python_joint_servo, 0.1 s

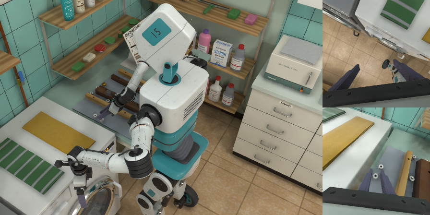R joints 83 10 -112 107 -147 67 94, 471 69 858, 59 26 -77, 41 -91 1, 30. L joints 55 136 -78 130 101 -65 35, 150 517 947, 0 0 -100, 64 -77 -1, 128. Torso joints 385. Base. Camera -519 990 2254, 38 -60 -71, -82 -57 5
right.servo_j([1.446, 0.171, -1.958, 1.873, -2.571, 1.174, 1.635])
right.gripper.move(0.030)
left.servo_j([0.958, 2.370, -1.358, 2.273, 1.759, -1.126, 0.608])
left.gripper.move(0.128)
torso.move(0.385)
base.move(0.000, 0.000, 0.000)

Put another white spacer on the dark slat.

right.servo_j([1.426, 0.169, -1.968, 1.856, -2.596, 1.161, 1.639])
left.servo_j([0.958, 2.370, -1.359, 2.273, 1.759, -1.126, 0.608])
